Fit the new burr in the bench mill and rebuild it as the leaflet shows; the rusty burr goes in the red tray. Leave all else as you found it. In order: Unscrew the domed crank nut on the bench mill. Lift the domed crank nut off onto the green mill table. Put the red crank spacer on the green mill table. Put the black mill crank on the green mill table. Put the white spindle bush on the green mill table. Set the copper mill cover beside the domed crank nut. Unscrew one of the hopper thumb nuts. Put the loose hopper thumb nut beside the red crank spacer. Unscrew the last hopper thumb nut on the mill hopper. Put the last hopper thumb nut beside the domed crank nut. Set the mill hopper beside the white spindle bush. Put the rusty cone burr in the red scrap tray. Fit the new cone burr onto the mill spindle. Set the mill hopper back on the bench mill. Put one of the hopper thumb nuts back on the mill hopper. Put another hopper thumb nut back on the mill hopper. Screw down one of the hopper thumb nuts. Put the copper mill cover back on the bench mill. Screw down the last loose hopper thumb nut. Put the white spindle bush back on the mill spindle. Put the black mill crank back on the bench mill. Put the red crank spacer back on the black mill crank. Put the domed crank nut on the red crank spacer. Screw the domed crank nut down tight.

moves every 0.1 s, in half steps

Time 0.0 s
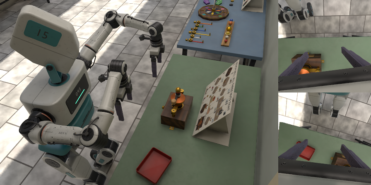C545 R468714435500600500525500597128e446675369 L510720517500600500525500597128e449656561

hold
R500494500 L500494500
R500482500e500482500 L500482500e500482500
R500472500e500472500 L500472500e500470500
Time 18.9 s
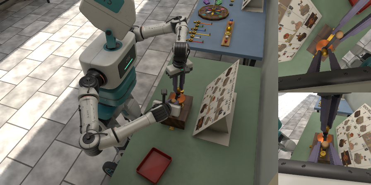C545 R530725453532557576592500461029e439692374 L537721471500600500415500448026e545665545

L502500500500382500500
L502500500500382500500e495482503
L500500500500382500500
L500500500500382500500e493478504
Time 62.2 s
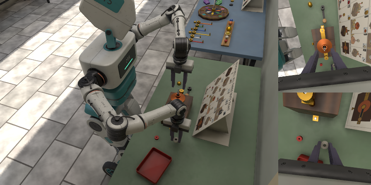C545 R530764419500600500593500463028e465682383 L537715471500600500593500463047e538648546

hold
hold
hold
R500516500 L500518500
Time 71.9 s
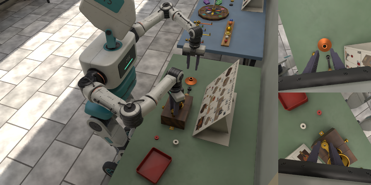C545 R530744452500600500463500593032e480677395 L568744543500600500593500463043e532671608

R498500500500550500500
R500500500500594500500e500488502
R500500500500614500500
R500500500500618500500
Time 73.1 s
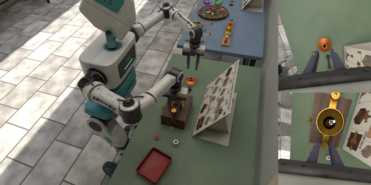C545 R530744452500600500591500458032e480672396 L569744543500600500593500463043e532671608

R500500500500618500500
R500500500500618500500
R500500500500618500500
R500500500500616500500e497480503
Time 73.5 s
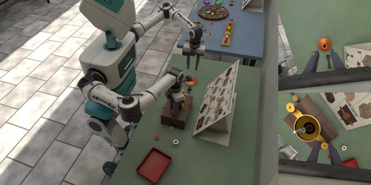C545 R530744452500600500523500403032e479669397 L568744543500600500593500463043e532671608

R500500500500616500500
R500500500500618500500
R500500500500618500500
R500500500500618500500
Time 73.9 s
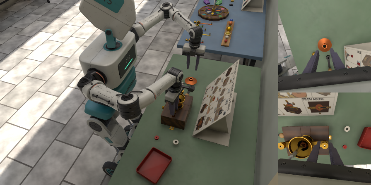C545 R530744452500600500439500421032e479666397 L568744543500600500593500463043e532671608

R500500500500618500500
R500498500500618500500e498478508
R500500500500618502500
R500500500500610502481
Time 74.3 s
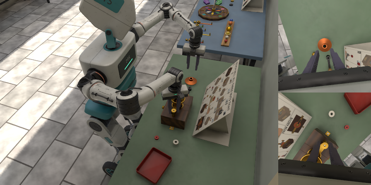C545 R530744452500600500400500498032e479662399 L568744543500600500593500463043e532671608

R500500500500568500500
R500500500500524500500
hold
R500500500500490500500
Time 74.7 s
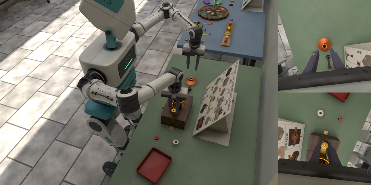C545 R529744452500600500404500529023e479661399 L568744543500600500593500463043e532671608

R500500500500450500500
R500500500500406500500
R500500500500386500500
R500500500500382500500e501512496
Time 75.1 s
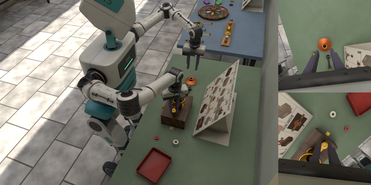C545 R529744452500600500404500470023e479664398 L568744543500600500593500463043e532671608

R500500500500382500500
R500500500500382500500
R502500500500382500500
R502500500500382500500
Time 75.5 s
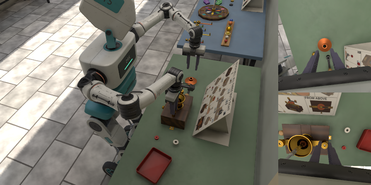C545 R529744452500600500464500407023e479667397 L568744543500600500593500463043e532672608

R502500500500382500500
R500500500500382500500e499508496
R500500500500382500500
R502500500500382500500
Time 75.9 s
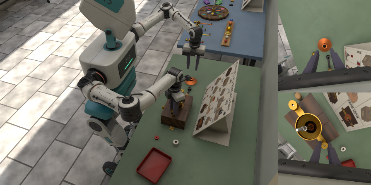C545 R529744452500600500550500413023e479670396 L569744543500600500593500463043e532671608

R502498500500382500500
R502498500500382500500
R500498500500382500500
R500498500500382500500e502506500
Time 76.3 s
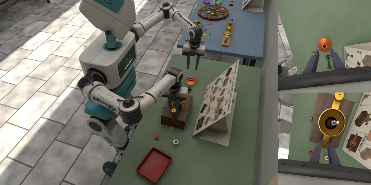C545 R529744452500600500599500485023e480673396 L568744543500600500593500463043e532671608

R500498500500382500500
R500498500500382500500
R500498500500382500500
R500498500500382500500
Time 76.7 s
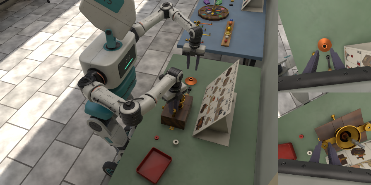C545 R529744452500600500573500568023e480675395 L569744543500600500593500463043e532671608

R500498500500382500500e500502500
R500498500500382500500
R500498500500382500500
R500498500500390500514
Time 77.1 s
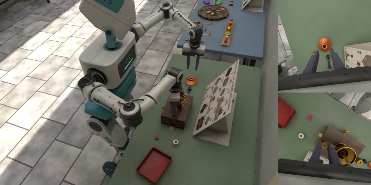C545 R529744452500600500493500600023e480677395 L568744543500600500593500463043e532671608

R500498500500432500509
R500498500500476500500
hold
R500500500
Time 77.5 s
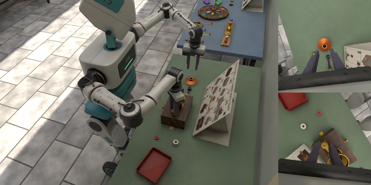C545 R529743452500600500463500593032e480677395 L568744543500600500593500463043e532671608

hold
hold
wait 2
R500500500500550500500
R500500500500600500500e500488502
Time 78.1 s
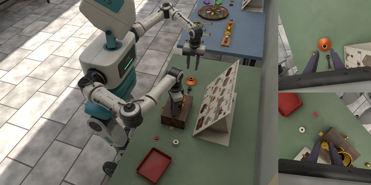C545 R530743452500600500488500599032e480677395 L568744543500600500593500463043e532671608

R500500500500616500500
R500500500500618500500
R500500500500618500500
R500500500500618500500
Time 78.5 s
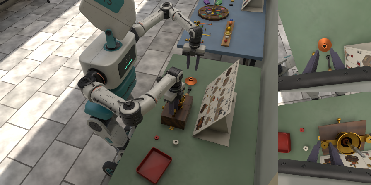C545 R530743452500600500570500571032e480675396 L568744543500600500593500463043e532672608

R500500500500618500500e500488502
R500502500502618500500
R500500500502618500500
R500500500500618500500
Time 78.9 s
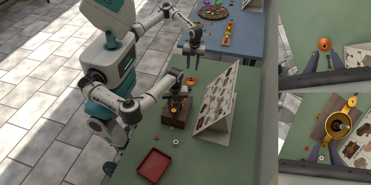C545 R530744452500600500599500490032e480673396 L568744543500600500593500463043e532671608

R500500500500618500500e498484501
R500500502500618500500
R500500500500618500500
R500500500500616500500
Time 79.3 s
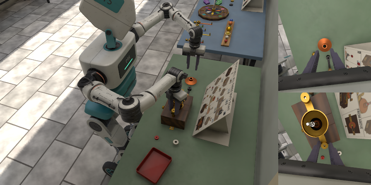C545 R530744452500600500554500416032e480670396 L568744543500600500593500463043e532671608

R500500500500618500500
R500500500500618500500e499484504
R500500500500618500500
R500500500500618500500
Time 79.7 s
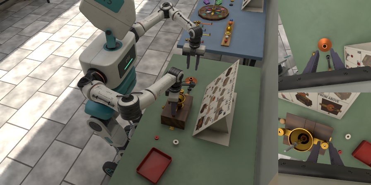C545 R530744452500600500468500405032e479668397 L568744543500600500593500463043e532671608

R498502500500618500500
R500500500500618500500e499480506
R500500500500618500500
R500498500500618500500
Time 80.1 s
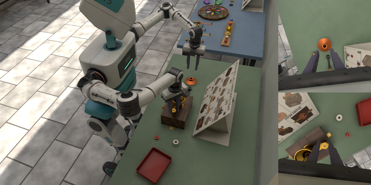C545 R530744452500600500406500466032e479664398 L568744543500600500593500463043e532671608

R500500500500616500500
R500500500500608500481
R500500500500568502500
R500500500500524502500
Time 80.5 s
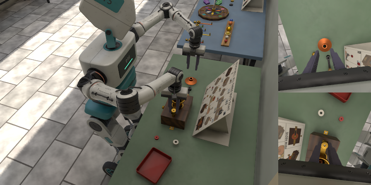C545 R529744452500600500404500528024e479661399 L568744543500600500593500463043e532671608

R500500500500504500500
R500500500500492500500
R500500500500450500500e500502500
R500500500500404500500
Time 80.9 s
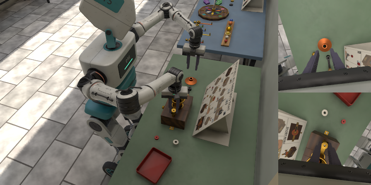C545 R529744452500600500400500503023e479661399 L568744543500600500593500463043e532671608

R500500500500386500500
R500500500500384500500
R500500500500382500500
R500500500500382500500
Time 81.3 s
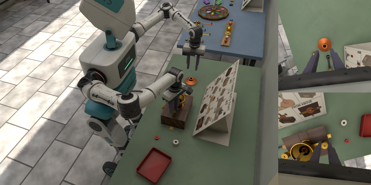C545 R529744452500600500435500424023e479666398 L568744543500600500593500463043e532671608

R502500500500382500500e501512496
R502500500500382500500
R502500500500382500500
R502500500500382500500
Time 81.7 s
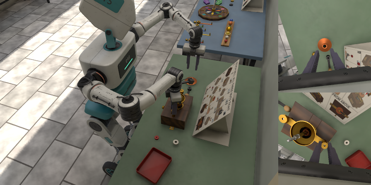C545 R529744452500600500519500402023e479669397 L568744543500600500593500463043e532671608

R502500500500382500500
R502500500500382500500e500508498
R502500500500382500500
R502500500500382500500
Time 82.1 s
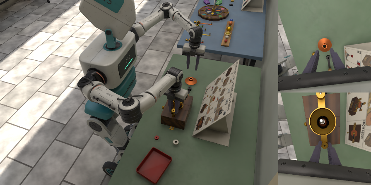C545 R529744452500600500588500453023e480671396 L568744543500600500593500463043e532671608

R502500500500382500500
R500500500500382500500
R500500500500382500500e502508500
R500500500500382500500
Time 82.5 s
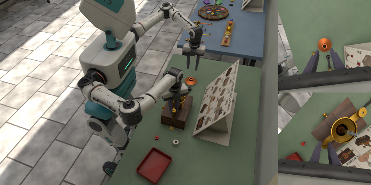C545 R529744452500600500592500540023e480674396 L568744543500600500593500463043e532671608

R500500500500382500500
R500500500500382500500
R500500500500382500500e503504503
R500500500500382500500
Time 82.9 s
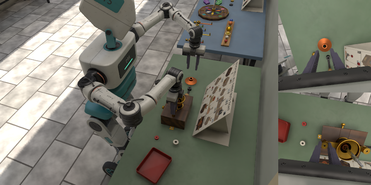C545 R529744452500600500526500596023e480676395 L568744543500600500593500463043e532671608

R500500500500382500500
R500500500500390500515
R500500500500432500509
R500500500500476500500
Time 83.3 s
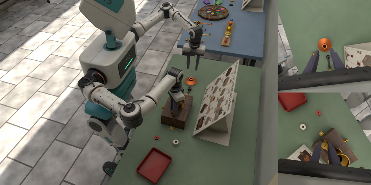C545 R529744452500600500464500593023e480678395 L568744543500600500593500463043e532671608

hold
hold
hold
R500500500500508500500
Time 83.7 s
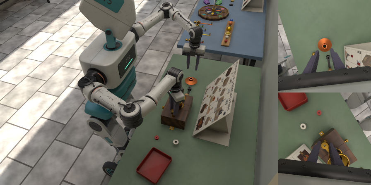C545 R529744452500600500464500593032e480678395 L568744543500600500593500463043e532671608

R500500500500550500500
R500500500500594500500e500488502
R500500500500614500500
R500500500500618500500
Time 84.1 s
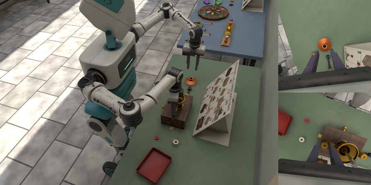C545 R530744452500600500532500595032e480676395 L568744543500600500593500463043e532672608

R500500500500618500500
R500498500500618500500
R500500500500618500500e500486502
R500500500500618500500
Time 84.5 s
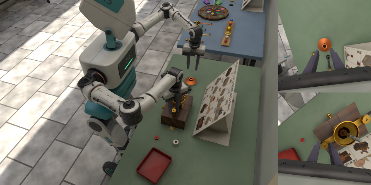C545 R530744452500600500594500534032e480674396 L569744543500600500593500463043e532671608

R500500500500618500500
R500500500502618500500
R500500500502618500500e498486501
R500500500500618500500
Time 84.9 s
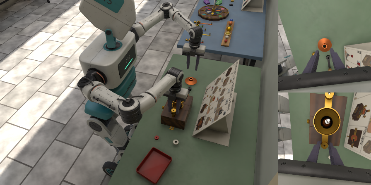C545 R530744452500600500585500448032e480672396 L568744543500600500593500463043e532671608

R500500502498618500500
R500500502500616500500
R500500500500616500500
R500500498500618500500
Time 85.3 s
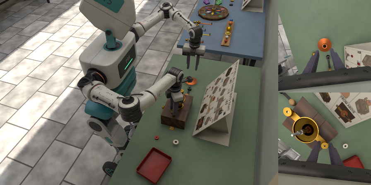C545 R529744452500600500513500401032e480669397 L568744543500600500593500463043e532671608

R500500500500618500500e497480503
R500500500500618500500
R500500500500618500500
R500500500500618500500
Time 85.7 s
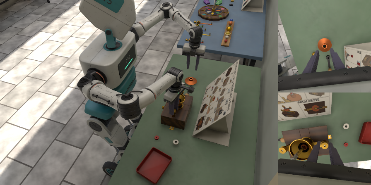C545 R530744452500600500430500428032e479666397 L568744543500600500593500463043e532671608

R500500500500618500500
R500498500500618500500
R500500500500618500500e500478510
R500500500500610502481
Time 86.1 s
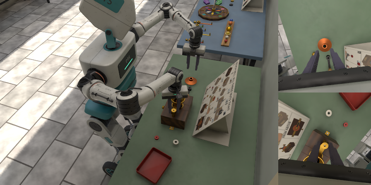C545 R530744452500600500400500509032e479662398 L568744543500600500593500463043e532671608

R500500500500568500500
R500500500500524500500
hold
hold
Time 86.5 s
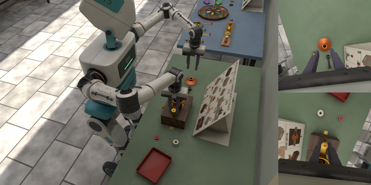C545 R529744452500600500404500529024e478661399 L568744543500600500593500463043e532671608

hold
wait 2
R500500500500450500500
R500500500500400500500
R500500500500384500500
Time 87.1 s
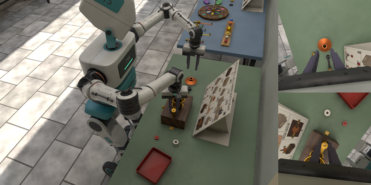C545 R529743452500600500400500492023e479663398 L569744543500600500593500463043e532671608

R500500500500382500500
R502500500500382500500e501512496
R502500500500382500500
R502500500500382498500
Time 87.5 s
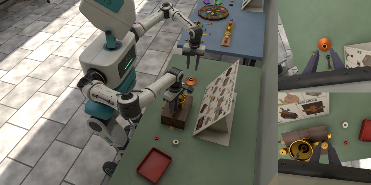C545 R529743452500600500444500417023e479666398 L568744543500600500593500463043e532671608

R502500500500382498500
R502500500500382500500
R502500500500382500500
R502500500500382500500e499508496
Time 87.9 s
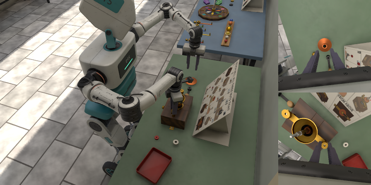C545 R529743452500600500530500404023e480670397 L568744543500600500593500463043e532671608

R502500500502382500500
R502500500502382500500
R502500500500382500500
R502500500500382500500
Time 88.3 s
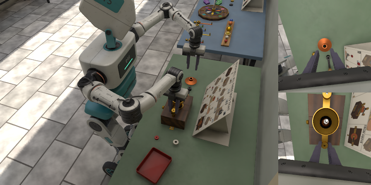C545 R529743452500600500593500463023e480672396 L568744543500600500593500463043e532671608

R502500500502382500500e499504498
R502500500500382500500
R500500500500382500500
R500500500500382500500
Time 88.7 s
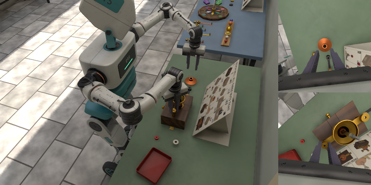C545 R529743452500600500587500550023e480674396 L568744543500600500593500463043e532671608

R500500500500382500500
R500500500500382500500
R500500500500382500500
R500500500500382500500e500502500
